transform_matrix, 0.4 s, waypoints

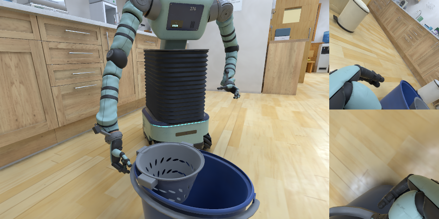R 582 -381 245, 82 52 -24, -10 -29 -95, 5, tips 13 27 104, 13 51 105, 6 37 60. L 350 175 426, 40 -91 -7, -87 -40 28, 81, tips 13 10 103, 18 -89 104, 3 -89 105. Camera 1118 -411 599, -92 29 -28, 30 95 -3
right matrix: 0.560 -0.098 0.823 0.582 -0.808 -0.285 0.516 -0.381 0.184 -0.953 -0.239 0.245; gripper: 0.005; thumb: 0.013 0.027 0.104; index: 0.013 0.051 0.105; middle: 0.006 0.037 0.060
left matrix: 0.284 -0.872 0.399 0.350 0.048 -0.403 -0.914 0.175 0.958 0.278 -0.072 0.426; gripper: 0.081; thumb: 0.013 0.010 0.103; index: 0.018 -0.089 0.104; middle: 0.003 -0.089 0.105

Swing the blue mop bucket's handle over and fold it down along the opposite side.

right matrix: 0.554 -0.101 0.827 0.549 -0.812 -0.285 0.509 -0.399 0.184 -0.953 -0.240 0.288; middle: 0.006 0.037 0.062
left matrix: 0.284 -0.872 0.399 0.350 0.048 -0.403 -0.914 0.175 0.958 0.279 -0.073 0.426
